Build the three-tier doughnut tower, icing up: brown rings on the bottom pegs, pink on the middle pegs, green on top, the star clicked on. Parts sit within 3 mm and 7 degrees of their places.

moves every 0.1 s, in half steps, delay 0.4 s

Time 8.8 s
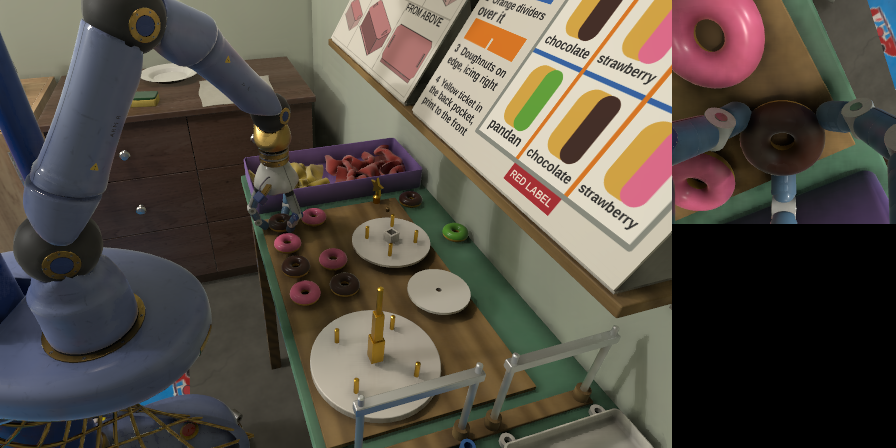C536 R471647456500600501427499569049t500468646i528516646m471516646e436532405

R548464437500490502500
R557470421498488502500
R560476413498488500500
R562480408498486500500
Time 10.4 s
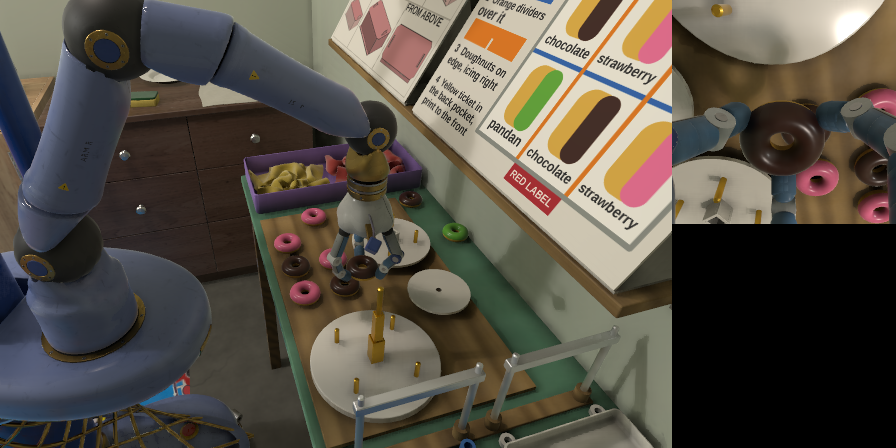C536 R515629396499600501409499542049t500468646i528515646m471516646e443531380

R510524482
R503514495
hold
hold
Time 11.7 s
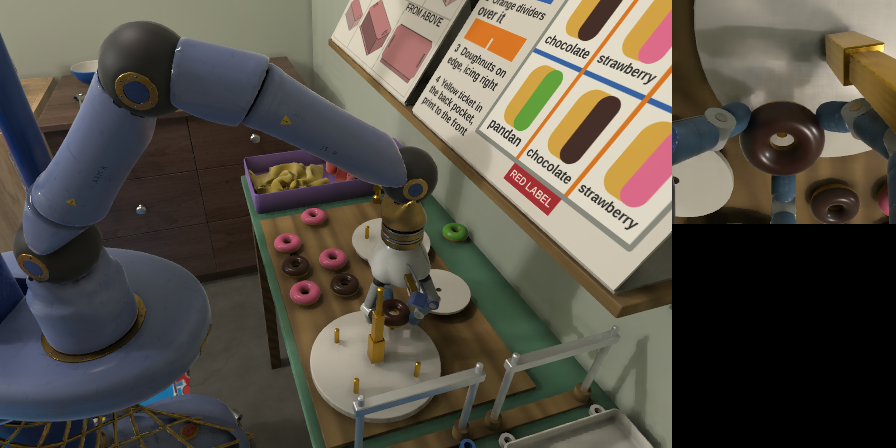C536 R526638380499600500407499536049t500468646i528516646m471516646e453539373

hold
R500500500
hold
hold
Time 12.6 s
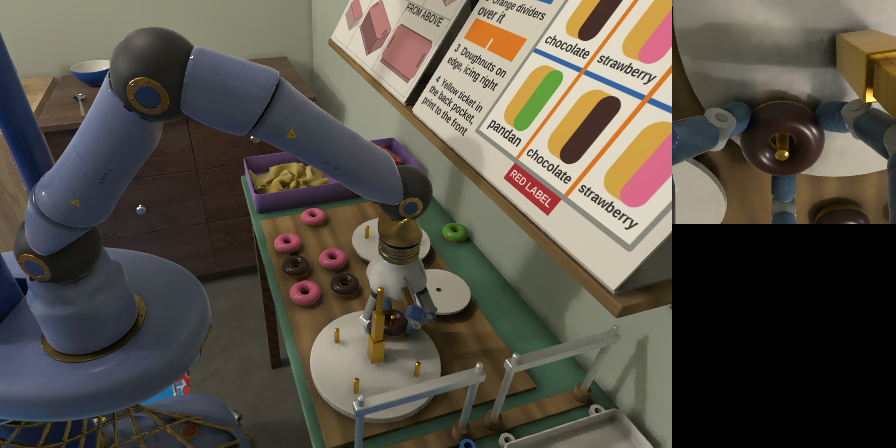C536 R526644381500600501407500536049t500468646i528516646m471516646e455540373

R500498500
hold
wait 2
Rt500506499i492496498m508495498
Rt500501500i499500500m501500500
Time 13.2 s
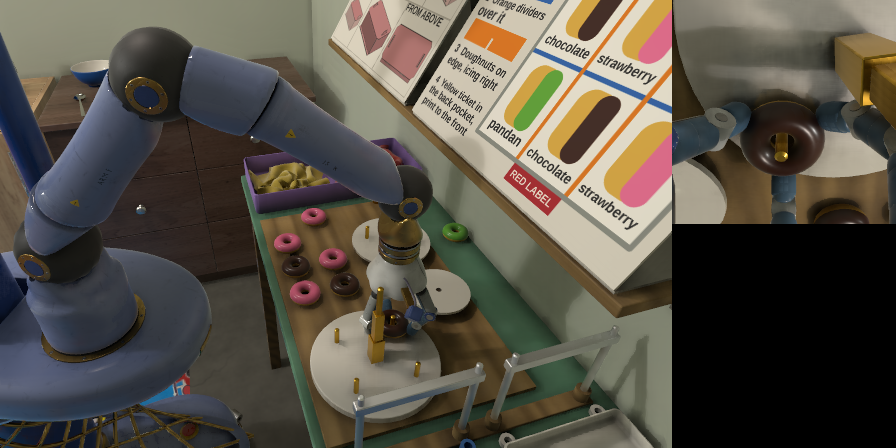C536 R525644380500600501407500536049t500468646i528516646m471516646e455540373

Rt500499500i501500500m499500500
Rt500499500i501501500m499501500
Rt500498500i502501500m499501500
Rt500497500i502501500m498501500
Rt500491500i508505500m493504500
hold
hold
Rt500497500i503502500
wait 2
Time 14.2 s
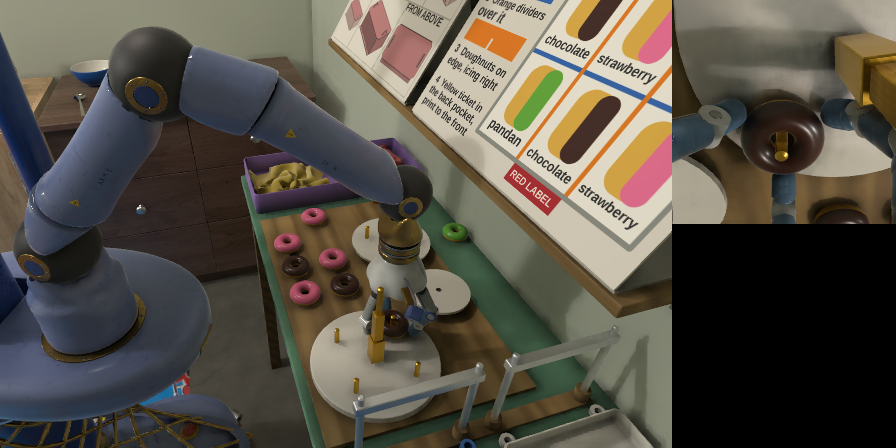C536 R525644380500600501407500536058t500463647i532518647m467519647e455540373

R500494500
R502486498
R502472500
R501458506498504502500
R500454516496510503500
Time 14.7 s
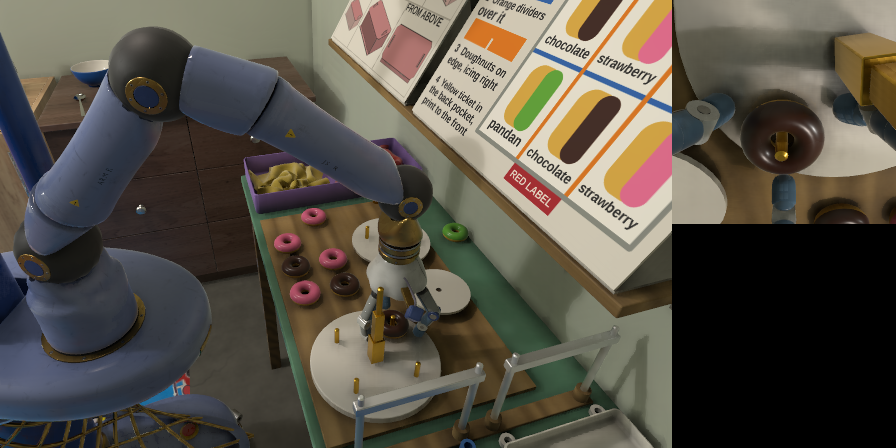C536 R525644380500600501407500536071t500456646i537522647m462522647e455540373

R498460531495518505500
R494470541493526505500
R491482548494532503500
R482492545496536501500
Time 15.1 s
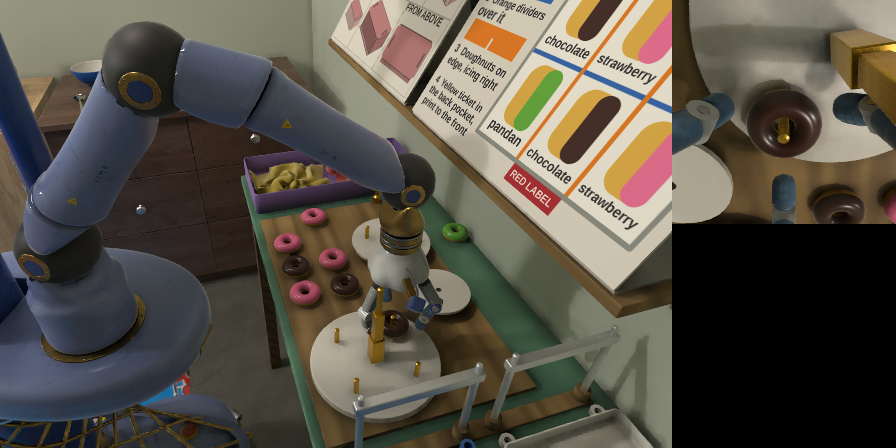C536 R526638380500600501407500537071t500456646i538522647m462522647e453539374

R475500540498536500500
R471504536500536500500
R468506533502536498500
R468508531502536498500
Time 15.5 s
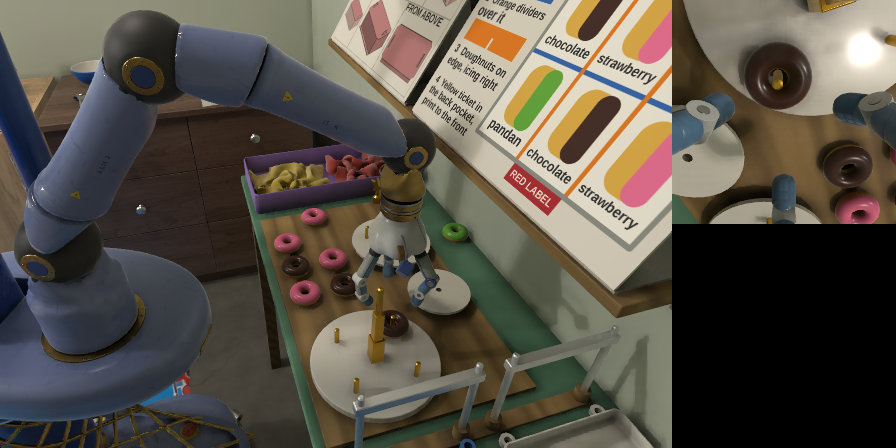C536 R524631388497600496415500553071t500456646i538522647m462522647e452537380

R468510531504536497500
R468512531504536497500
R466512529502536498500
R470514529502532498500
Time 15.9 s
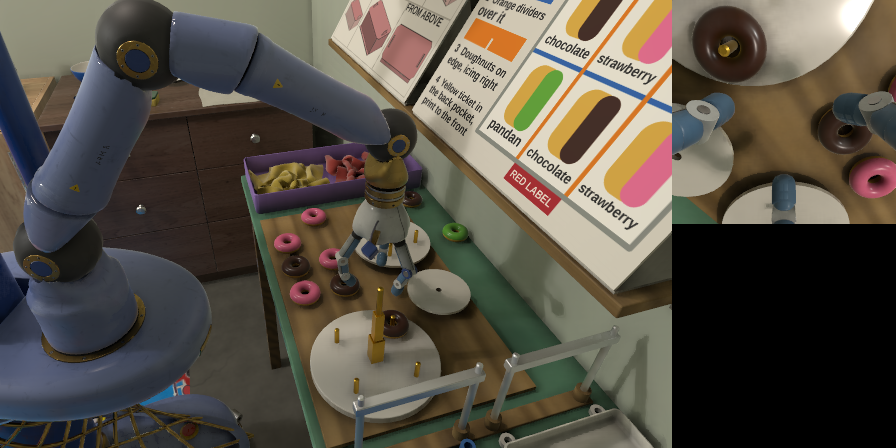C536 R518632396497600497433501574071t500456646i538522647m462522647e448534384

R475518524504528499500
R480522517504520499500
R487524510502512500500
R493520505500506500500
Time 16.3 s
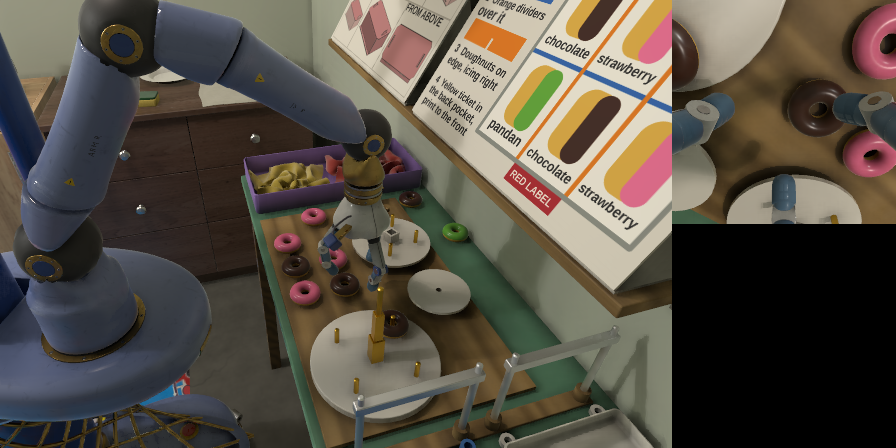C536 R511635403499600499456501590071t500456646i538522647m462522647e443532387

hold
hold
hold
hold
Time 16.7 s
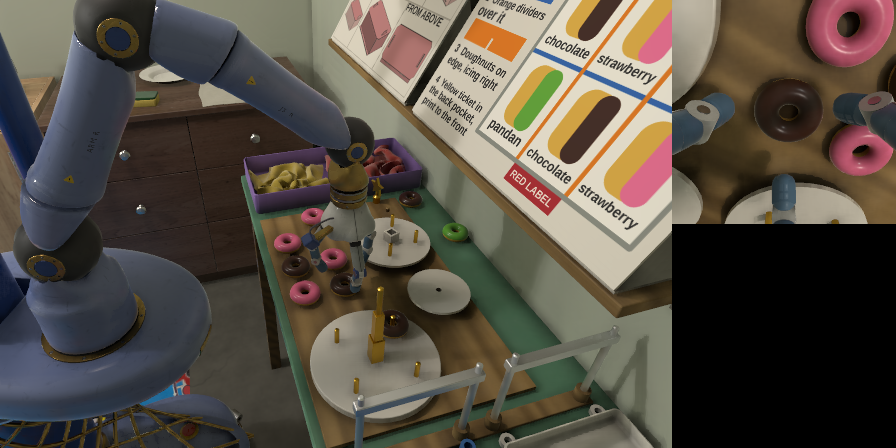C536 R507639407500600501470499596071t500456646i538522647m462522647e442531388

R500516500
R500532502
R500534502
R498526500
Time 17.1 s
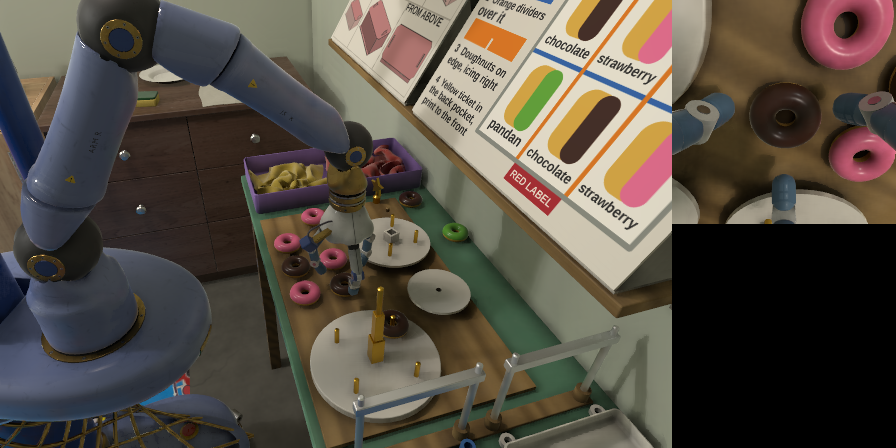C536 R506641407500600500471499596071t500456646i538522647m462522647e442531388

R498514500
R500506500
hold
hold
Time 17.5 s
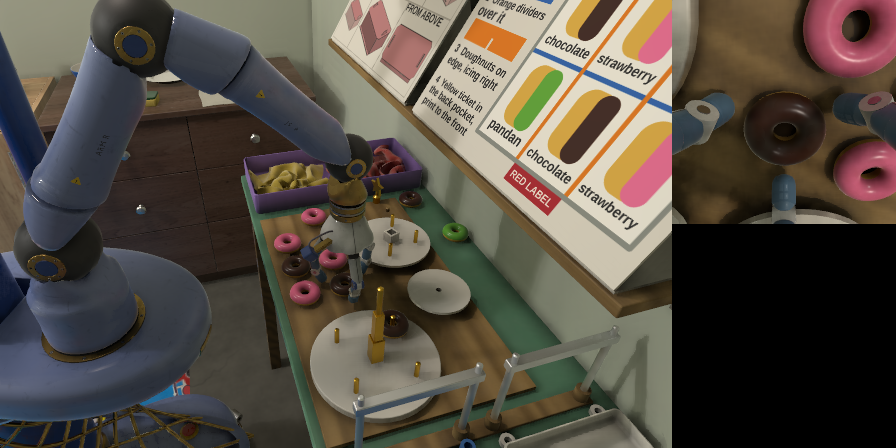C536 R506646407500600500471499596071t500456646i538522647m462522647e445533389

Rt500503500i498499500m503499500
Rt500508500i493496500m507496500
Rt500512500i490494500m510494500
Rt500508500i493496500m507496500
Rt500504499i494497499m506497499
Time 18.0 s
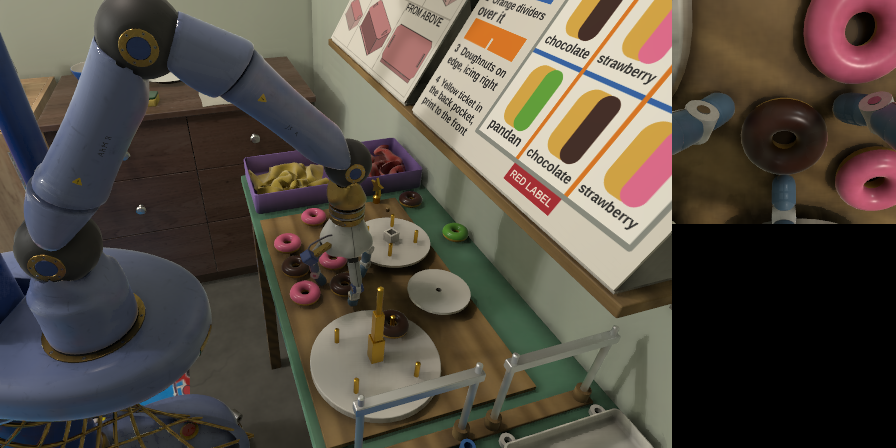C536 R506648407500600500471499596071t500456646i538522647m462522647e446534389

Rt500508497i489494496m511494496
Rt500513496i483490494m517490494
hold
R500498500m516491494
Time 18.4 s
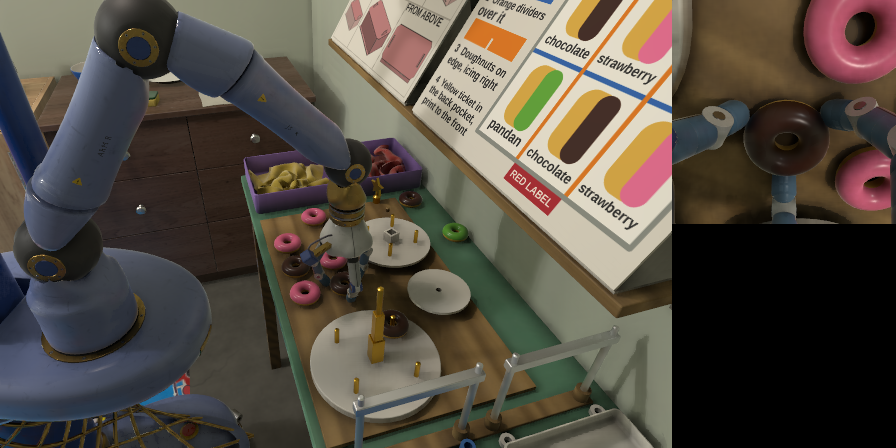C536 R506648407500600501471499596052t500466647i530517647m470517647e446534389

R500490500
R502480498
R510466488502500500500
R523452475502498500500
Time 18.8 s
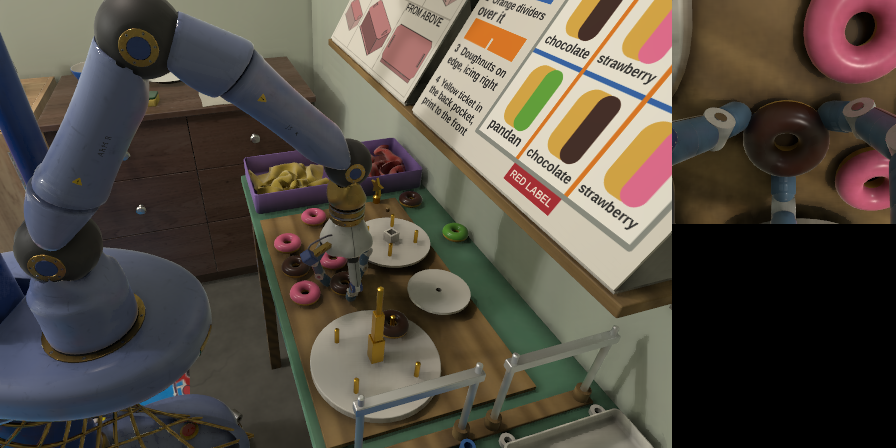C536 R506648407500600500471499596049t500468646i528516646m472516646e446534389

R536444456502494500500
R548442441502492500500
R557444429504492499500
R560446423504492497500
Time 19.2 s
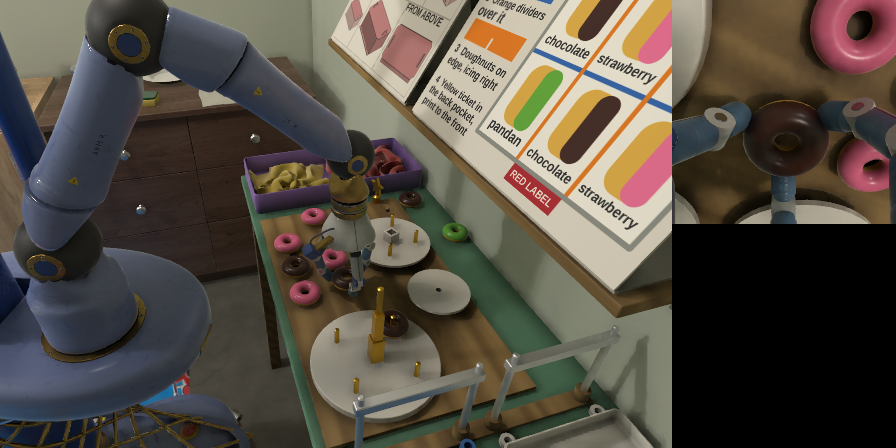C536 R508642406500600501471499596049t500468646i528516646m472516646e444533388

R561448417502492498500
R559448417502490500500
R559454417502490500500
R557462417502490498500
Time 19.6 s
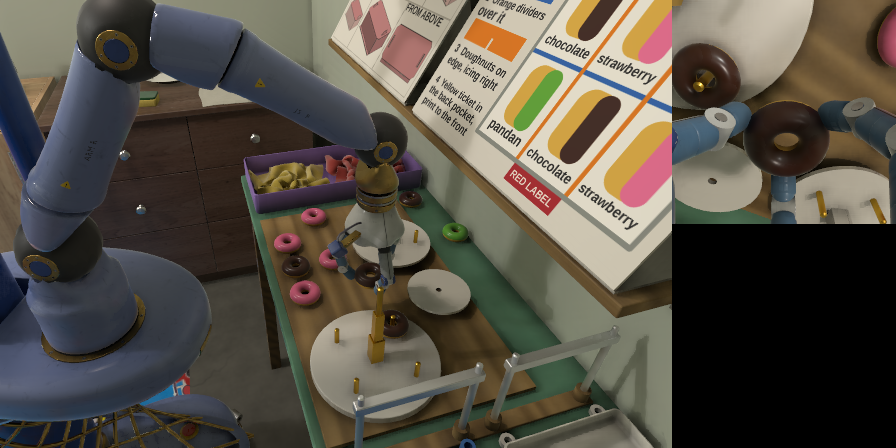C536 R519630393500600504466497594049t500468646i528516646m472516646e445533383

R545480421502488498500
R528502427500488498500
R510528440496490501500
R495550454494490501500e511510492
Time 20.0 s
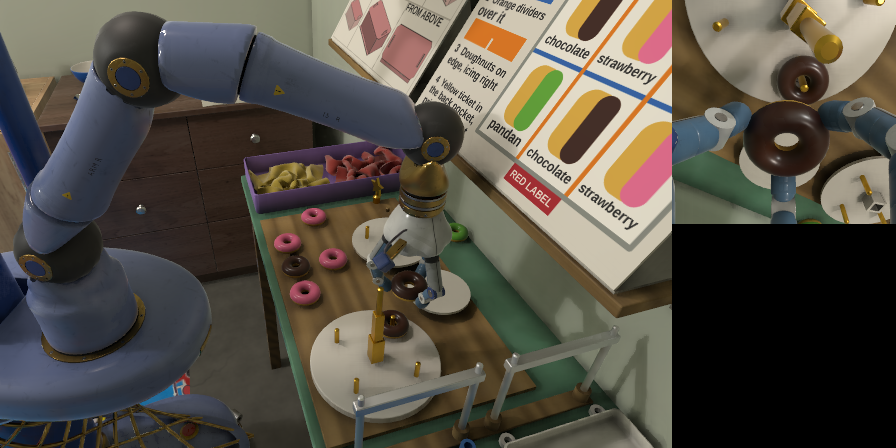C536 R532619375501600506459495591049t500468646i529516646m472516646e451537375

R486564472494492501500
R480566487494494499500
R483554494
R490534499496500501500
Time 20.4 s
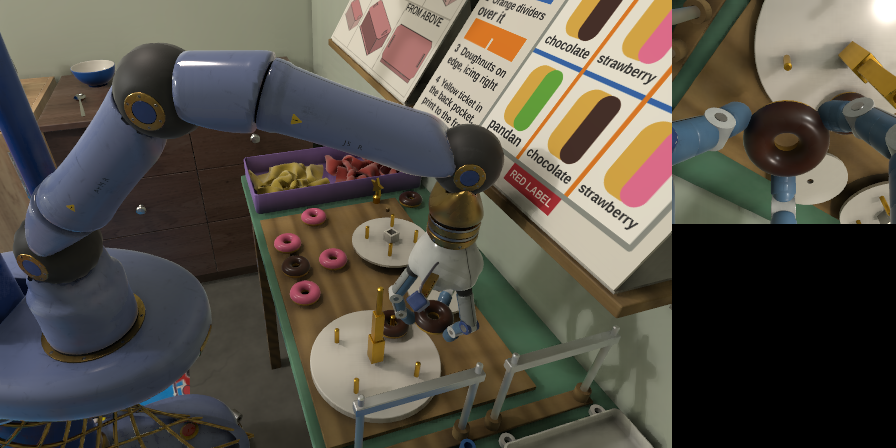C536 R536621360500600505451496587049t500468646i529516646m472516646e457543369

R496516501498500500500
hold
R500500500
hold
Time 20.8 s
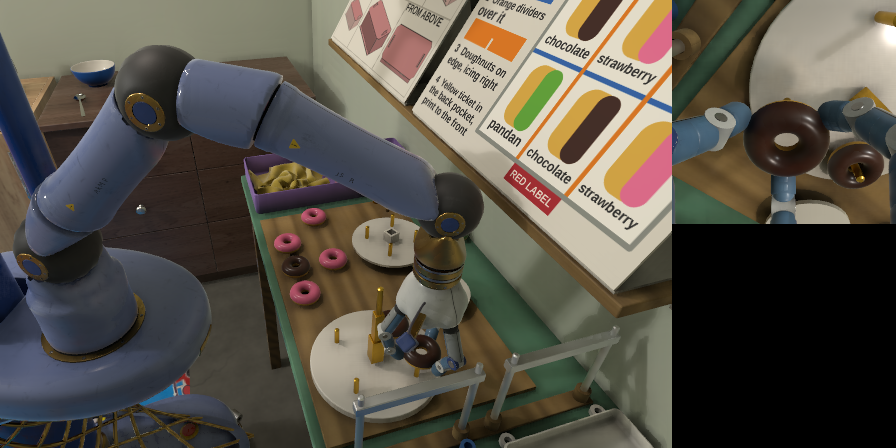C536 R533634357500600502448499585049t500468646i529516646m472516646e457543368

hold
hold
R500508500498500500500
R498518500
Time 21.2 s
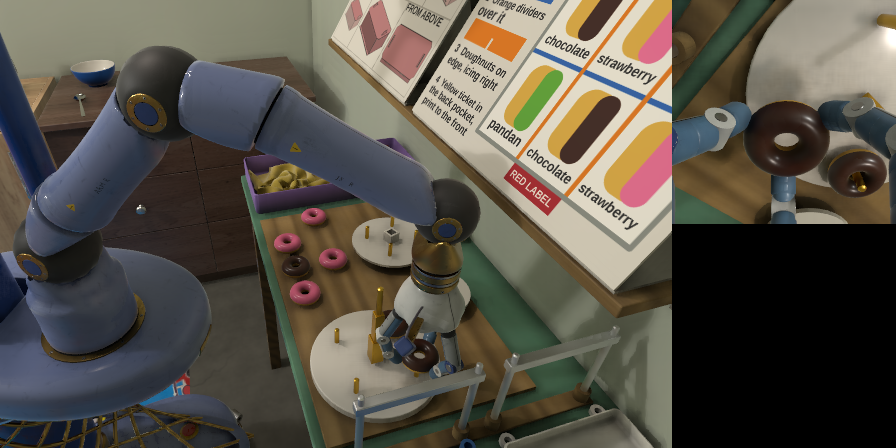C536 R533636357500600501448499585049t500468646i529516646m472516646e458543368

R498528500498500500500m516493494
R498532498
R500530498
R500522498
hold
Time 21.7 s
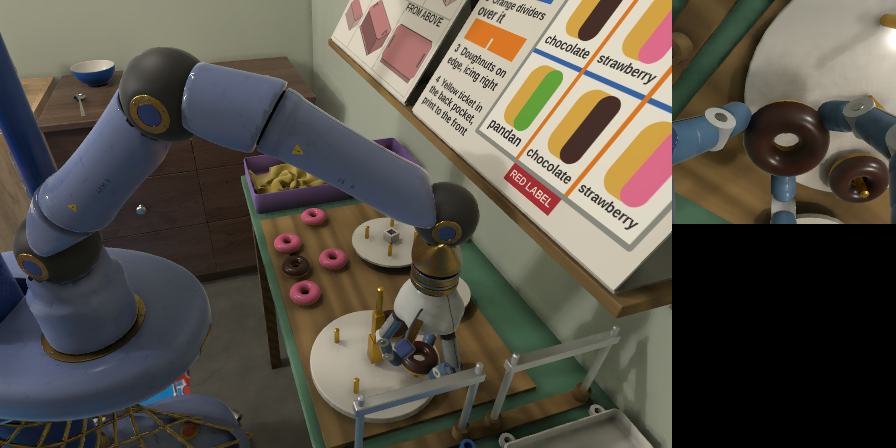C536 R533638357500600500448500585049t500468646i529516646m472516646e458544369

R500502500
hold
hold
Rt500506499i492495498m508496498
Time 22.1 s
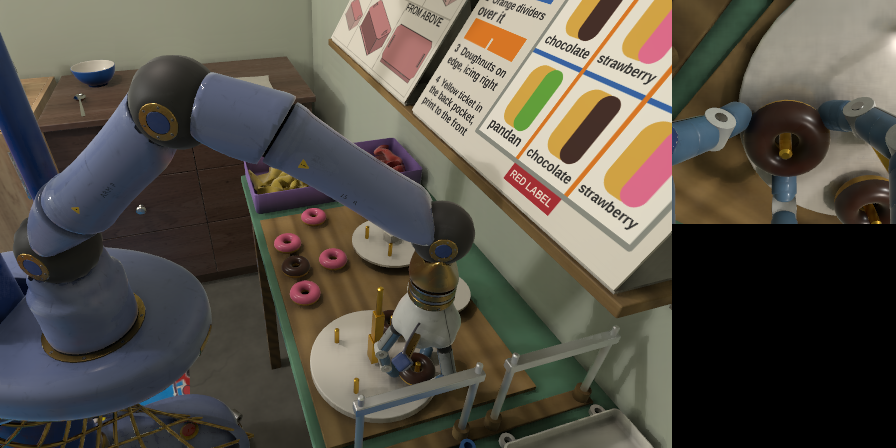C536 R533644357499600500448500585049t500468646i529516646m472516646e460546368

Rt500499500i499500500m501500500
Ri501501500m499500500
Rt500499500i501501500m499501500
Rt500498500i501501500m498501500
Rt500497500i502501500m498501500
Rt500491500i507504500m492504500
Rm493504500
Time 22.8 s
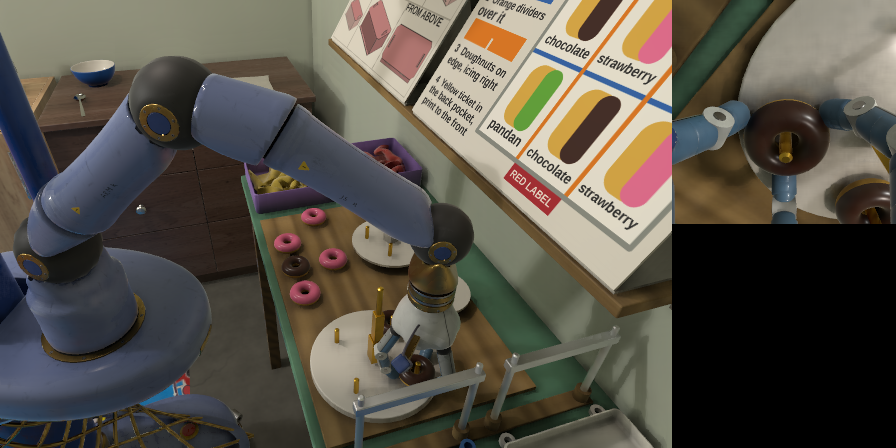C536 R533644357500600500448500585052t500466646i530517647m471517646e460546368

Rt500494500m494504500
Rt500497500m497502500
Ri501501500
hold
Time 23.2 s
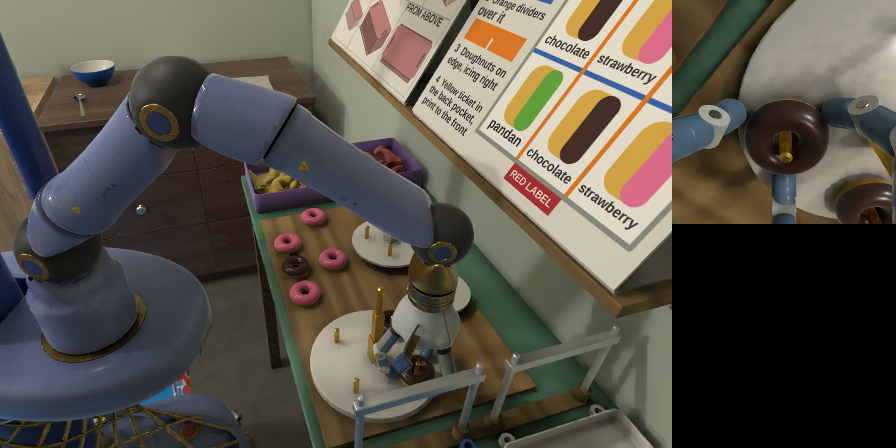C536 R533644357500600500448500585058t500463646i533518647m468518646e460546368

R500496500
R500490500
R498476498
R493458497
R481444495
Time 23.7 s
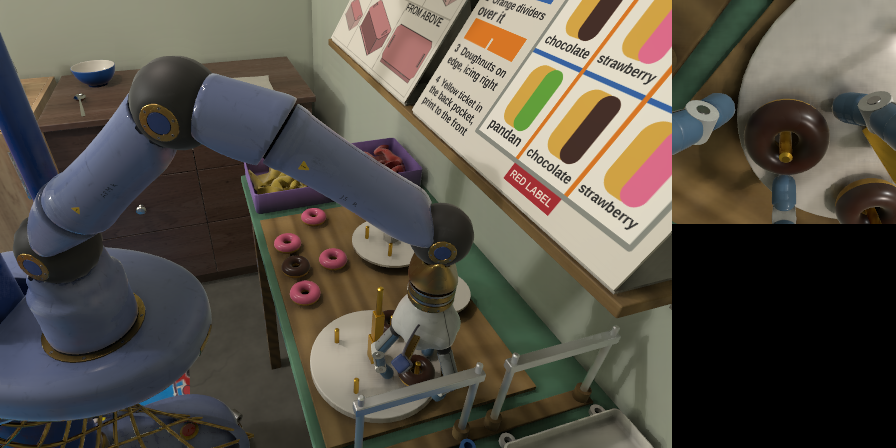C536 R533644357500600500448500585071t500456646i538521647m462522646e460546368

R463438493500504498500
R449446499500514500500
R451464511500524500500
R459480524500530500500
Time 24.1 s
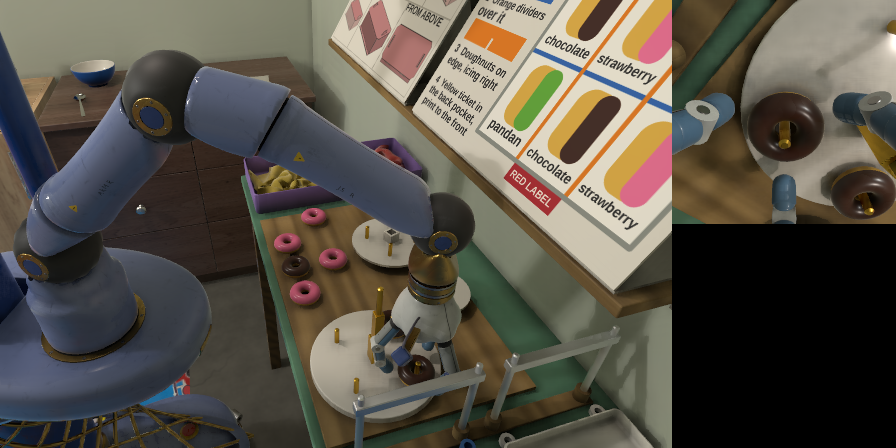C536 R532639357500600500448500585071t500456646i538522647m462522646e458544368

R462486534500536500500
R463490540500538500500
R464496542502538500500
R466498543502538500500
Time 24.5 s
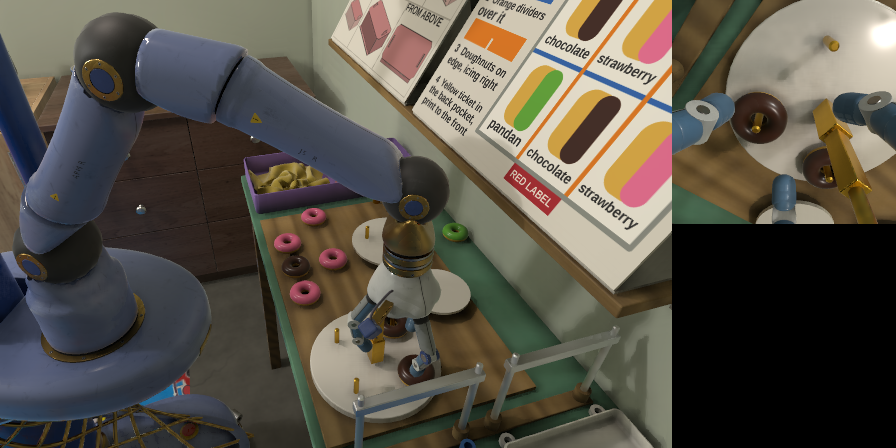C536 R523628357501600499457501590071t500456646i538522647m462522646e448535370

R466498545502538500500
R466498547502538500500
R466500547502538500500
R469502549502538500500
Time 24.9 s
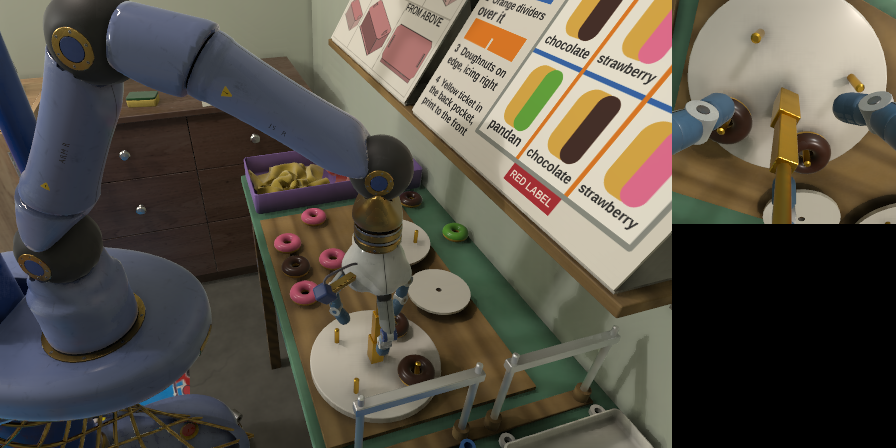C536 R515626365502600499483501599071t500456646i538522647m462522646e440530375

R469504551502538502500
R467504551502538502500
R467504549502538500500
R468504547502538500500
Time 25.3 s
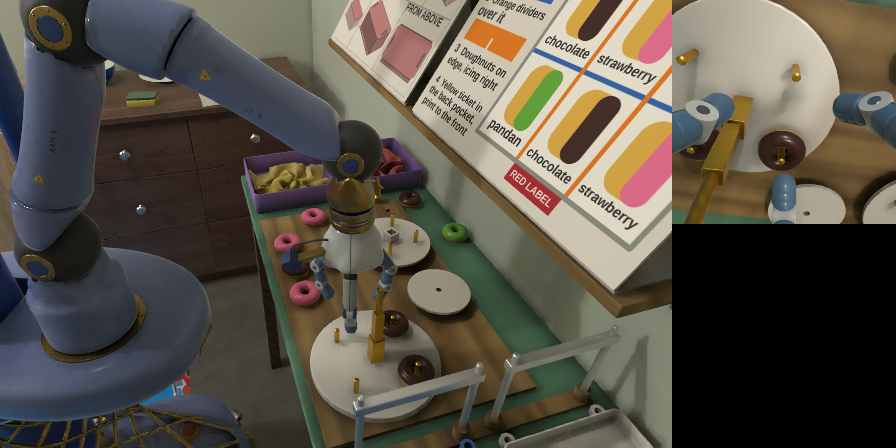C536 R507626375503600499512500599071t500456646i538522647m462522646e433527380

R473504548502538500500
R473504550502538500500
R471504551502536500500
R471506551504536501500
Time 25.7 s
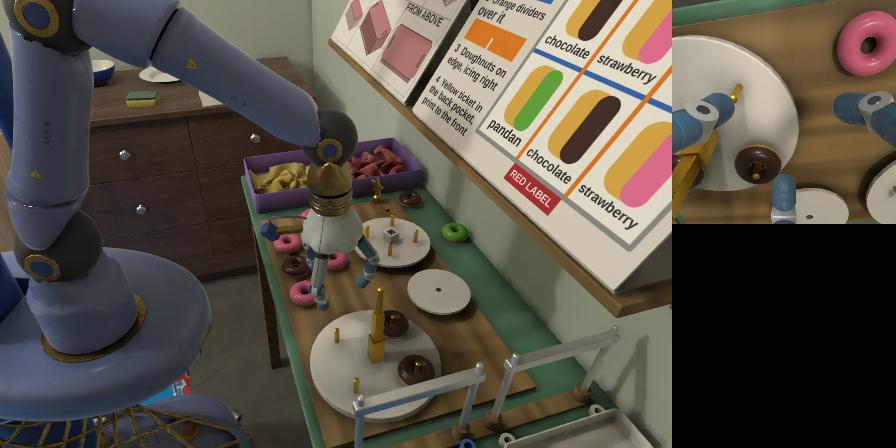C536 R500627386503600500540499592071t500456646i538522647m462522646e428525383

R473508550504538501500
R473508550502538500500
R473508552502538500500
R473512550502538500500
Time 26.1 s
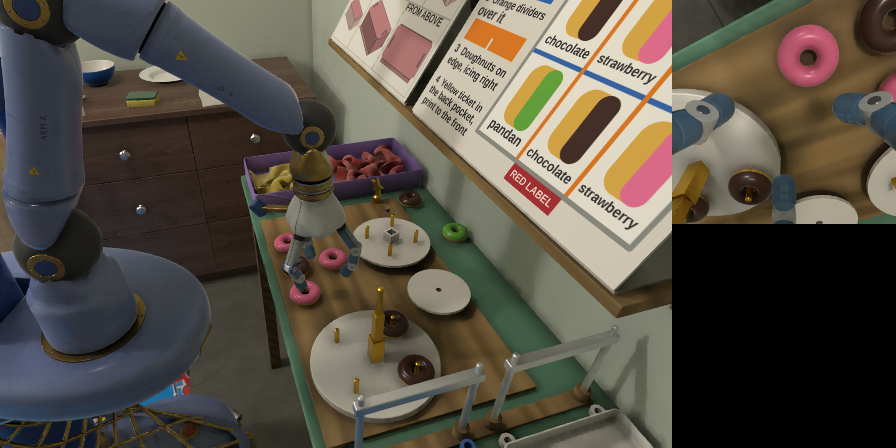C536 R494628397504600499564498577071t500456646i538522647m462522646e423523385

R473518548504538499500
R474526544504534499500
R479536537502528500500
R488538526502518502500
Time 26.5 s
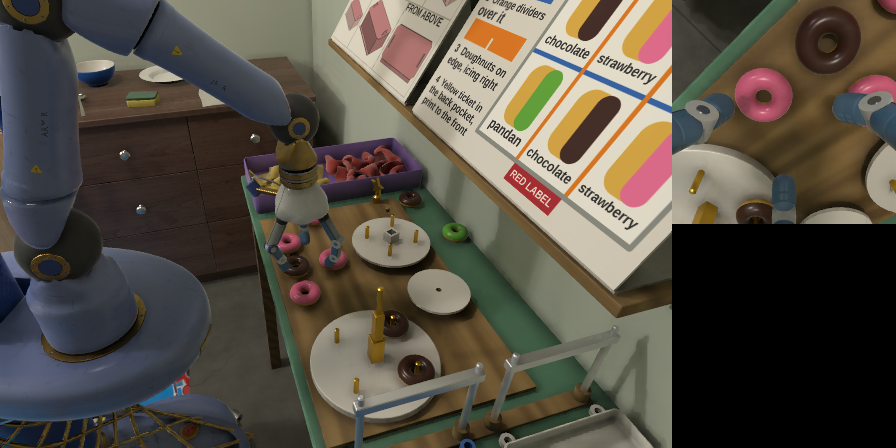C536 R488630408504600500583497555071t500456646i538522647m462522646e421523388

R494532513502510502500
R497520505
hold
hold
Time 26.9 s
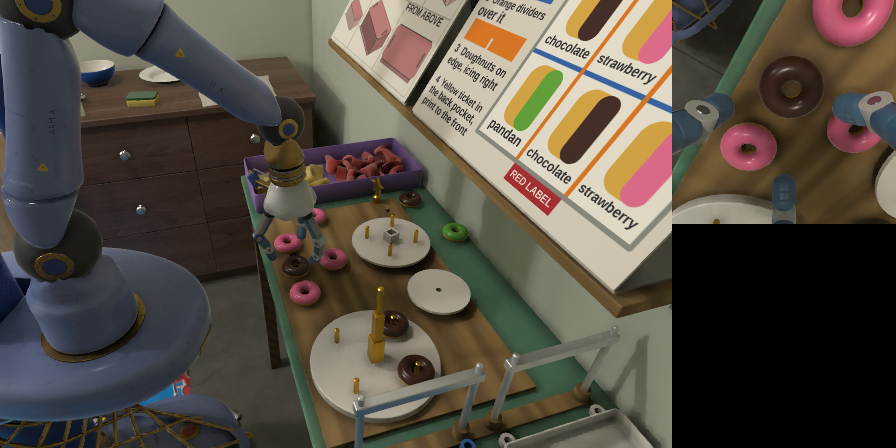C536 R482636418505600500594496533071t500456646i538522647m462522646e422523390

hold
hold
R500516502500500498500
R501532504
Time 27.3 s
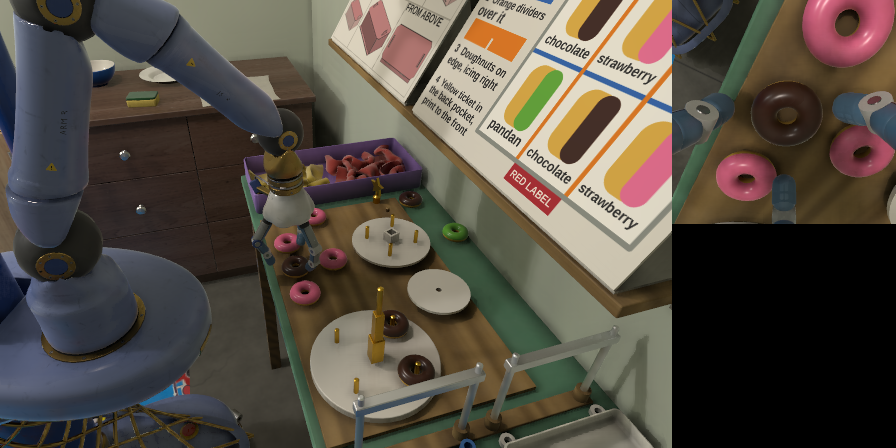C536 R481640420504600501596496528071t500456646i538522647m462522646e425524392

R503534504
R504526501
R502514502
hold
hold
